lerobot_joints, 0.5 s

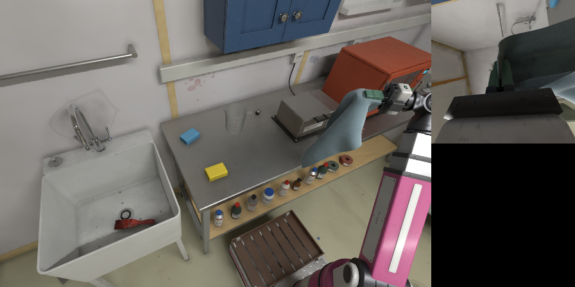R joints 42 135 38 55 88 -93 43, 393 -167 1353, 66 75 -5, -2 -5 -100, 2. Camera 71 582 1784, 59 -30 -75, -43 -90 3
{"j1.pos": 42.4, "j2.pos": 134.6, "j3.pos": 38.5, "j4.pos": 54.6, "j5.pos": 88.5, "j6.pos": -92.9, "j7.pos": 43.5, "grip.pos": 2}

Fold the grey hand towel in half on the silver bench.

{"j1.pos": 42.4, "j2.pos": 134.6, "j3.pos": 38.4, "j4.pos": 54.5, "j5.pos": 88.5, "j6.pos": -92.8, "j7.pos": 43.4, "grip.pos": 0}
